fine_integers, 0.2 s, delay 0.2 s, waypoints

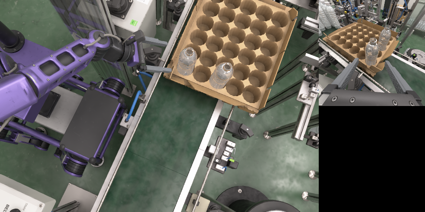R 460 268 186, 68 41 -60, 52 -85 0, 80. Camera 578 -57 1048, -8 19 -98, 92 40 0
45999,26779,18622,-25201,-7029,-12493,8000

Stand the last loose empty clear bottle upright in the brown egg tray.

45142,26275,19422,-25185,-7029,-12504,8000
